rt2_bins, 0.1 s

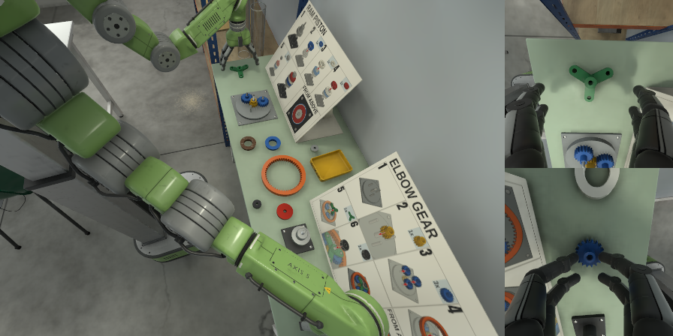R 435 -626 31, 0 0 -100, -99 16 0, 28, tips 18 -22 147, 18 22 146, -18 22 146, -18 -22 147. L 515 303 57, 0 0 -100, 100 -8 0, 126, tips 18 74 147, 18 -74 147, -18 -74 147, -18 74 147. Base. Camera 288 -534 727, 16 44 -88, 95 -32 1

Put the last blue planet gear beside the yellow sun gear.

0 128 129 129 128 128 128 198 128 128 128 128 128 128 128 128 128 128 128 128 128 128 128 128 128 128 0 128 128 128 128 128 128 128 128 128 128 128 128 128 128 128
